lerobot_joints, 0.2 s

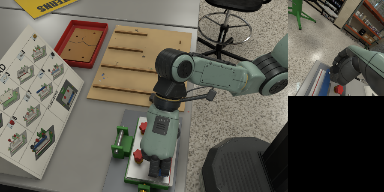R joints -17 26 94 29 -95 -43, 605 277 1059, -1 0 -100, 35 94 -1, 31, tips 20 31 148, 31 81 150, 8 81 150, -13 52 68. Torso joints 784. Base. Camera 669 587 1705, -2 -64 -77, -100 4 0
{"j1.pos": -17.2, "j2.pos": 25.9, "j3.pos": 94.4, "j4.pos": 28.6, "j5.pos": -95.4, "j6.pos": -43.1, "grip.pos": 27, "thumb_x.pos": 19.8, "thumb_y.pos": 30.9, "thumb_z.pos": 148.4, "index_x.pos": 30.9, "index_y.pos": 80.6, "index_z.pos": 149.8, "middle_x.pos": 7.7, "middle_y.pos": 81.0, "middle_z.pos": 149.6, "ring_x.pos": -13.3, "ring_y.pos": 52.0, "ring_z.pos": 67.8, "t1.pos": 784.0, "forward.pos": 0.0, "left.pos": 0.0, "turn_left.pos": 0.0}

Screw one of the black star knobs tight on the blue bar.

{"j1.pos": -17.2, "j2.pos": 25.6, "j3.pos": 94.3, "j4.pos": 28.7, "j5.pos": -94.6, "j6.pos": -43.3, "grip.pos": 14, "thumb_x.pos": 20.4, "thumb_y.pos": 45.2, "thumb_z.pos": 144.8, "index_x.pos": 29.9, "index_y.pos": 73.4, "index_z.pos": 148.2, "middle_x.pos": 8.2, "middle_y.pos": 75.2, "middle_z.pos": 147.1, "ring_x.pos": -13.3, "ring_y.pos": 52.1, "ring_z.pos": 67.9, "t1.pos": 784.0, "forward.pos": 0.0, "left.pos": 0.0, "turn_left.pos": 0.0}
